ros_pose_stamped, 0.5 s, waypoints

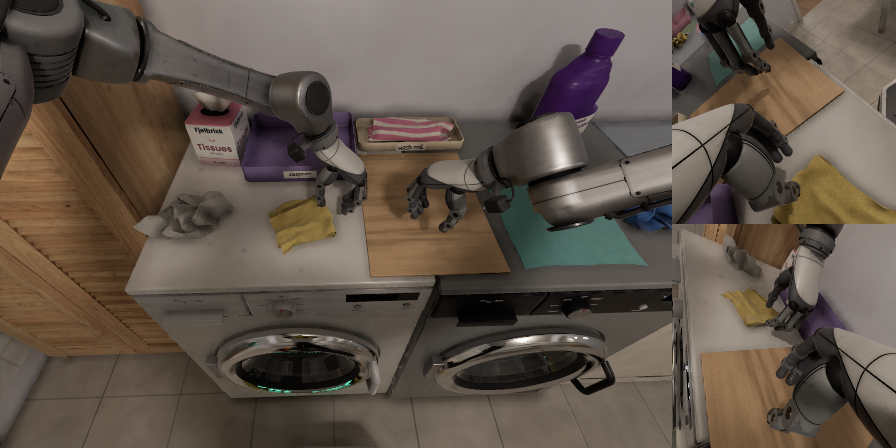R 544 -179 92, 0 0 -100, 69 72 0, 39, tips 14 23 134, 25 79 135, 6 78 136, -11 79 131. L 612 3 61, 0 27 -96, 0 96 27, 33, tips 15 -26 134, 25 -75 135, 6 -76 135, -11 -77 131. Base. Head 0 49. Camera 134 -1 547, 66 0 -76, 0 -100 0
right_pose: {position: {x: 0.5445, y: -0.1786, z: 0.0916}, orientation: {x: 0.374, y: 0.927, z: 0.000, w: 0.000}}
right_gripper: {position: 0.0394}
right_thumb: {thumb_x: 0.0140, thumb_y: 0.0230, thumb_z: 0.1342}
right_index: {index_x: 0.0250, index_y: 0.0787, index_z: 0.1354}
right_middle: {middle_x: 0.0064, middle_y: 0.0785, middle_z: 0.1356}
right_ring: {ring_x: -0.0111, ring_y: 0.0790, ring_z: 0.1313}
left_pose: {position: {x: 0.6117, y: 0.0033, z: 0.0608}, orientation: {x: 0.002, y: 0.991, z: 0.134, w: 0.001}}
left_gripper: {position: 0.0334}
left_thumb: {thumb_x: 0.0145, thumb_y: -0.0261, thumb_z: 0.1341}
left_index: {index_x: 0.0248, index_y: -0.0754, index_z: 0.1351}
left_middle: {middle_x: 0.0063, middle_y: -0.0760, middle_z: 0.1349}
left_ring: {ring_x: -0.0110, ring_y: -0.0765, ring_z: 0.1314}
base: {forward: 0.0000, left: 0.0000, turn_left: 0.000}
head: {pan: 0.000, tilt: 0.851}

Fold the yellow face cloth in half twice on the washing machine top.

right_pose: {position: {x: 0.5447, y: -0.1782, z: 0.0914}, orientation: {x: 0.374, y: 0.927, z: 0.001, w: -0.001}}
right_gripper: {position: 0.0392}
right_thumb: {thumb_x: 0.0144, thumb_y: 0.0231, thumb_z: 0.1343}
right_index: {index_x: 0.0250, index_y: 0.0789, index_z: 0.1354}
right_middle: {middle_x: 0.0064, middle_y: 0.0783, middle_z: 0.1356}
right_ring: {ring_x: -0.0111, ring_y: 0.0789, ring_z: 0.1313}
left_pose: {position: {x: 0.5931, y: 0.0666, z: 0.0807}, orientation: {x: 0.016, y: 0.999, z: 0.035, w: -0.001}}
left_gripper: {position: 0.0356}
left_thumb: {thumb_x: 0.0145, thumb_y: -0.0246, thumb_z: 0.1341}
left_index: {index_x: 0.0248, index_y: -0.0764, index_z: 0.1351}
left_middle: {middle_x: 0.0063, middle_y: -0.0771, middle_z: 0.1349}
left_ring: {ring_x: -0.0110, ring_y: -0.0776, ring_z: 0.1314}
base: {forward: 0.0001, left: 0.0000, turn_left: 0.000}
